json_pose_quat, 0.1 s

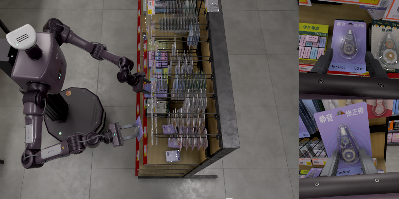R 613 -358 1216, 92 35 -18, 33 -94 -11, 40. L 655 -20 987, 66 5 -75, 8 -100 0, 64. Base. Camera 689 -689 2490, -1 37 -93, 100 8 2
{"right": {"position": [0.613, -0.358, 1.216], "rotation": [0.151, -0.762, -0.095, -0.622], "gripper": 0.040}, "left": {"position": [0.655, -0.020, 0.987], "rotation": [0.014, -0.934, -0.040, -0.355], "gripper": 0.064}, "base": [0.000, 0.000, 0.000]}

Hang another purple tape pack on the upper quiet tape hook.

{"right": {"gripper": 0.033}, "left": {"position": [0.672, -0.018, 0.970], "rotation": [0.013, -0.931, -0.041, -0.362]}}
